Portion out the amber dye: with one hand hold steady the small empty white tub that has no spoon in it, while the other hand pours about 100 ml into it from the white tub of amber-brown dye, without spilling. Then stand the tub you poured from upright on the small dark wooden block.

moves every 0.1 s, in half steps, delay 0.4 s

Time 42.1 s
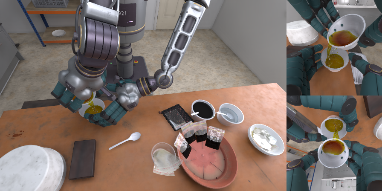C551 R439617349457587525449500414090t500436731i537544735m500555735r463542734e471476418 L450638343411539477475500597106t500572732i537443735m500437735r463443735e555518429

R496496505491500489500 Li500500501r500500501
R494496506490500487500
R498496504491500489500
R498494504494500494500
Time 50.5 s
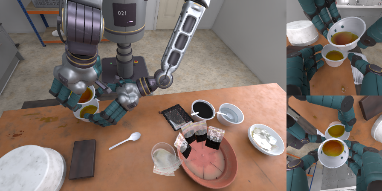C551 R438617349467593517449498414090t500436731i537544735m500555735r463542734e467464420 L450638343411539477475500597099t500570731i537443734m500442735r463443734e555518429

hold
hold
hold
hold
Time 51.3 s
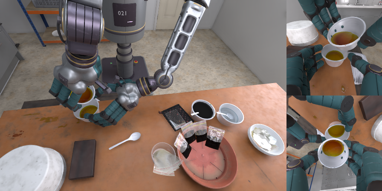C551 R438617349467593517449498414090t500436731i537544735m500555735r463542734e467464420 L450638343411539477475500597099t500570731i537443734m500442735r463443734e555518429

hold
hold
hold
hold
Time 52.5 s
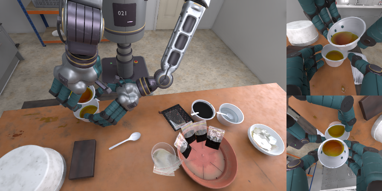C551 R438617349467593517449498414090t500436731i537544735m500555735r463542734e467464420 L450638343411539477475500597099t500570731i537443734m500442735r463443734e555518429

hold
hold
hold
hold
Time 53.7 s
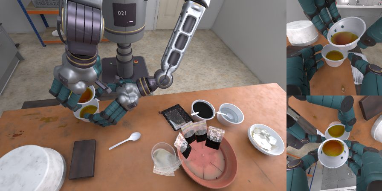C551 R438617349467593517449498414090t500436731i537544735m500555735r463542734e467464420 L450638343411539477475500597099t500570731i537443734m500442735r463443734e555518429

hold
hold
hold
hold
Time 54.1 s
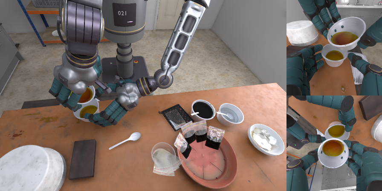C551 R438618349467593517449498414090t500436731i537544735m500555735r463542734e467464420 L450638343411539477475500597099t500570731i537443734m500442735r463443734e555518429

hold
hold
hold
hold
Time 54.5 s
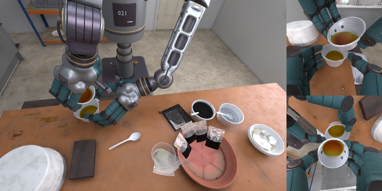C551 R438617349467593517449498414090t500436731i537544735m500555735r463542734e467464420 L450638343411539477475500597099t500570731i537443734m500442735r463443734e555518429

hold
hold
hold
hold
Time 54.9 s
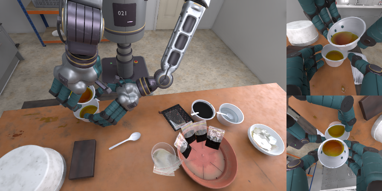C551 R438617349467593517449498414090t500436731i537544735m500555735r463542734e467464420 L450638343411539477475500597099t500570731i537443734m500442735r463443734e555518429

hold
hold
hold
hold
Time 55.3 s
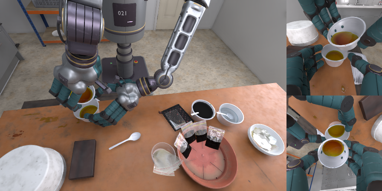C551 R438618349467593517449498414090t500436731i537544735m500555735r463542734e467464420 L450638343411539477475500597099t500570731i537443734m500442735r463443734e555518429

hold
hold
hold
hold
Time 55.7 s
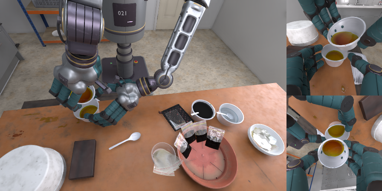C551 R438617349467593517449498414090t500436731i537544735m500555735r463542734e467464420 L450638343411539477475500597099t500570731i537443734m500442735r463443734e555518429

hold
hold
hold
hold
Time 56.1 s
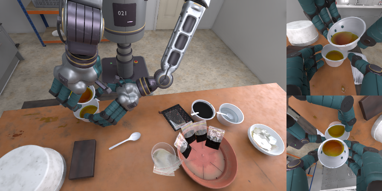C551 R438617349467593517449498414090t500436731i537544735m500555735r463542734e467464420 L450638343411539477475500597099t500570731i537443734m500442735r463443734e555518429

hold
hold
hold
hold
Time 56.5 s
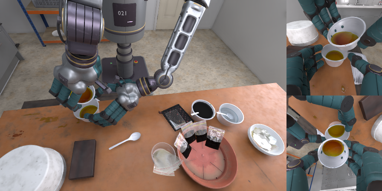C551 R438618349467593517449498414090t500436731i537544735m500555735r463542734e467464420 L450638343411539477475500597099t500570731i537443734m500442735r463443734e555518429

hold
hold
hold
hold
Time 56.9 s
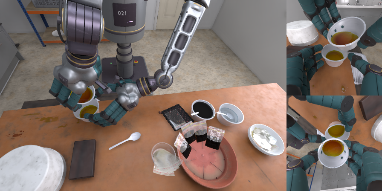C551 R438617349467593517449498414090t500436731i537544735m500555735r463542734e467464420 L450638343411539477475500597099t500570731i537443734m500442735r463443734e555518429

hold
hold
hold
hold
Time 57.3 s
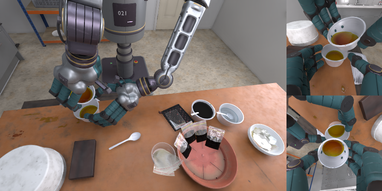C551 R438618349467593517449498414090t500436731i537544735m500555735r463542734e467464420 L450638343411539477475500597099t500570731i537443734m500442735r463443734e555518429

hold
hold
hold
hold
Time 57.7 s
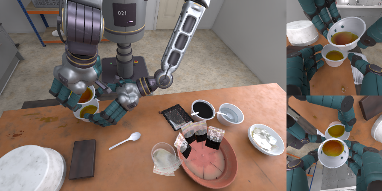C551 R438617349467593517449498414090t500436731i537544735m500555735r463542734e467464420 L450638343411539477475500597099t500570731i537443734m500442735r463443734e555518429

hold
hold
Lm500501500
Lt500501500i500499500m500499500r500499500
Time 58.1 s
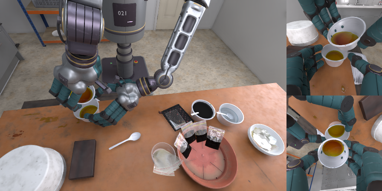C551 R438617349467593517449498414090t500436731i537544735m500555735r463542734e467464420 L450638343411539477475500597099t500570731i537443734m500442735r463443734e555518429

hold
Lt500503500i500497500m500498500r500497500
Lt500503500i500497500m500497500r500497500
Lt500504500i500496500m500496500r500496500
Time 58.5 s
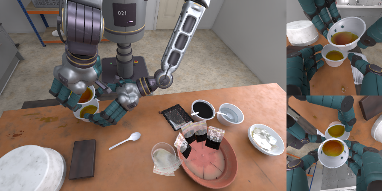C551 R438618349467593517449498414090t500436731i537544735m500555735r463542734e467464420 L450638343411539477475500597099t500570731i537443734m500442735r463443734e555518429

hold
Lt500501500i500499500r500499500
Lt500503500i500492500m500492500r500492500
R498496501 Lt500499500i500494500m500495500r500494500
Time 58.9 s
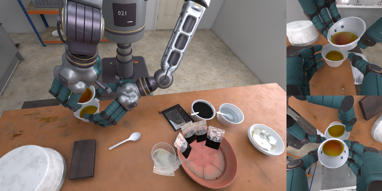C551 R438617349467593517449498414090t500436731i537544735m500555735r463542734e467464420 L450638343411539477475500597103t500572731i537441734m500440735r463441734e555518429

R496496500 L497496502t500504500i500490500m500492499r500490500
R493494500 L494496501t500500501i500496500m500497499r500496500
R491494501 L488496500t500505500i500492500m500493499r500492500
R491496501 L488492500t500503500m500495500
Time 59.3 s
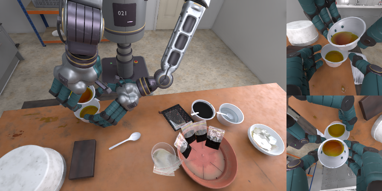C551 R438617349467593517449498414090t500436731i537544735m500555735r463542734e467464420 L450638343411539477475500597109t500574731i537438734m500436735r463438734e555518429

R491496501 L487492501t500502500
R493494500 L488492500t500497500i500502500m500502500r500501500
R493494500 L491492501i500502500m500503500
R493496500 L496494500t500498500i500501500m500501500r500501500
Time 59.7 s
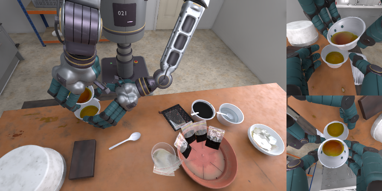C551 R437617349467593517449498414090t500436731i537544735m500555735r463542734e466464419 L449638343411539477475500597119t500576732i537429734m500429734r463430734e555518429

R494496501 Lt500495500i500505500m500505500r500505500
R497496502 Lt500497500i500502500m500502500r500502500
Lt500494500i500503500m500503500r500503500
Lt500492500i500504500m500504500r500503500
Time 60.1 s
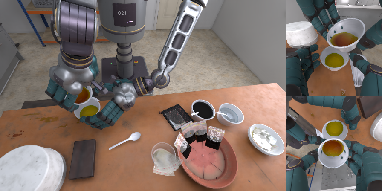C551 R435617348467593517449498414090t500436731i537544735m500555735r463542734e465464419 L446637342411539477475500597120t500576732i537427734m500427734r463427734e553517428

hold
Lt500493500i500505500m500506500r500504500
Lr500504500
Lt500496500r500502500
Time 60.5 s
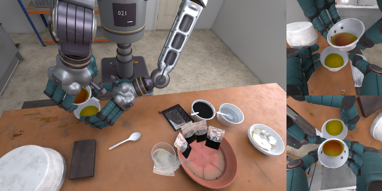C551 R434618348467593517449498414090t500436731i537544735m500555735r463542734e464464419 L446637342411539477475500597115t500573732i537429734m500430734r463429734e553517428

Lt500498500i500500501m500505500
Lt500499500i500499500r500499500
Lm500504500
hold
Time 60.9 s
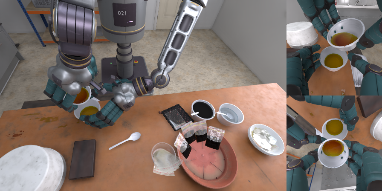C551 R434618348467593517449498414090t500436731i537544735m500555735r463542734e464464419 L446637342411539477475500597112t500570732i537434734m500429734r463433734e553517428

Lt500499500i500499500
Lt500499500r500499500
Lt500501500m500503500
hold
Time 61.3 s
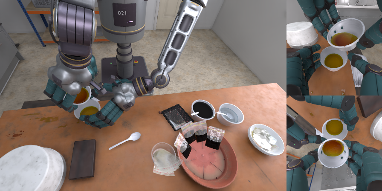C551 R434618348467593517449498414090t500436731i537544735m500555735r463542734e464464419 L446637342411539477475500597111t500570732i537434735m500430734r463434734e553517428

hold
Lt500499500
Lt500499500
Li500499500
